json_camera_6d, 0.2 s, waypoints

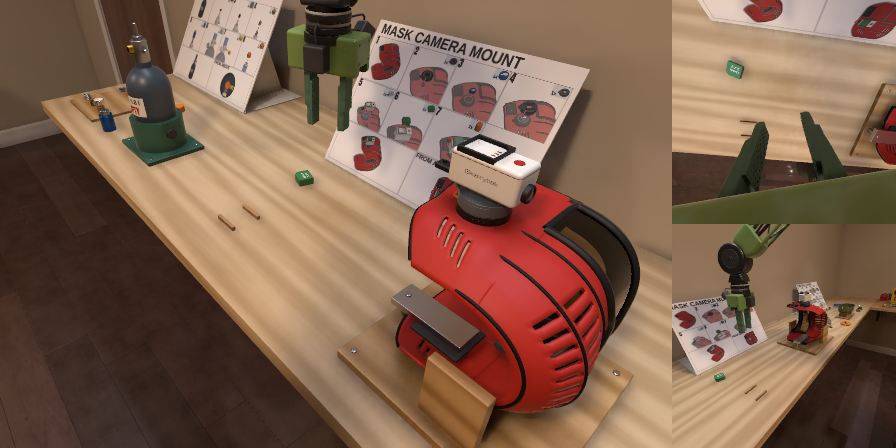R -12 -156 708, -1 81 58, 88 28 -37, 42. Camera 462, 1 -81 -59
{"arm": {"position": [-0.012, -0.156, 0.708], "rotation": [0.468, -0.511, 0.721, 0.884, 0.283, -0.372], "gripper": 0.042}}

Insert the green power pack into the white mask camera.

{"arm": {"position": [-0.023, -0.156, 0.736], "rotation": [0.332, -0.553, 0.764, 0.943, 0.201, -0.264], "gripper": 0.042}}
